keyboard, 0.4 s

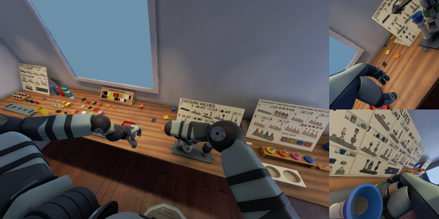R 157 631 356, 0 100 -1, 93 1 37, 53, tips 8 5 104, 19 72 105, 4 71 105, -11 66 102. L -161 560 344, 0 100 0, -36 0 -93, 28, tips 13 -19 105, 20 -59 105, 5 -60 105, -8 -34 55. Base. Head 16 44. Camera 752, 0 70 72, 100 0 0

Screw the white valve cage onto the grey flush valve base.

R> q40 z17 thumb 3 -9 0 index -1 7 0 middle 0 8 0 ring 0 12 0 L> x1
